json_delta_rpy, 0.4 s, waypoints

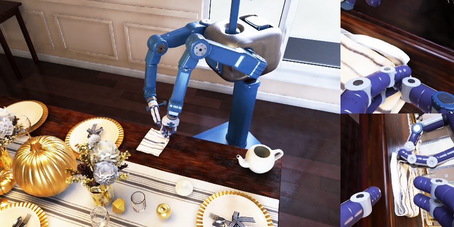R 537 4 23, 19 95 -25, 26 20 95, 38, tips 0 -28 145, 12 27 146, -12 27 146. L 535 109 24, 17 -15 -97, -87 44 -22, 0, tips 0 2 144, 12 7 143, -12 -4 148. Camera 1003 1125 1220, -32 -66 -68, -89 46 -2

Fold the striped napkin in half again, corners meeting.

{"right": {"position": {"x": -0.1, "y": 0.0, "z": 0.0}, "thumb": {"thumb_x": 0.0, "thumb_y": -0.1, "thumb_z": 0.0}, "index": {"index_x": 0.0, "index_y": 0.1, "index_z": -0.1}, "middle": {"middle_x": 0.0, "middle_y": 0.1, "middle_z": 0.0}}, "left": {"position": {"x": 0.9, "y": 0.0, "z": 6.1}, "rotation": {"roll": 0.0, "pitch": -0.1, "yaw": 0.0}, "grip": 0.13, "thumb": {"thumb_x": 0.0, "thumb_y": 22.1, "thumb_z": 1.0}, "index": {"index_x": 0.0, "index_y": -31.3, "index_z": 4.1}, "middle": {"middle_x": 0.0, "middle_y": -17.1, "middle_z": -1.0}}}
